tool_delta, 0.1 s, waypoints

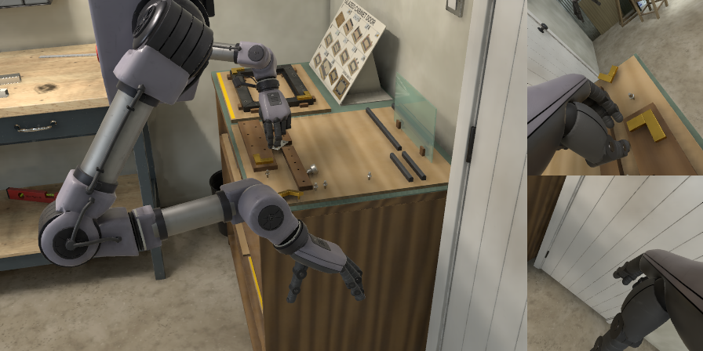R 79 750 844, 1 100 -10, 98 2 22, 96, tips 15 -12 123, 26 105 124, 5 106 125, -16 106 122, -40 102 103. L -11 763 1493, 0 100 3, -27 -2 96, 25, tips 15 -27 124, 22 -67 125, 5 -68 125, -11 -40 66, -27 -38 60. Base. Camera 843, -2 51 86, 100 4 0

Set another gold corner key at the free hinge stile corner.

R500501500500501500500 L516478519502501510501t500500500i500500500m500500500r500500500l500500500 B500500500
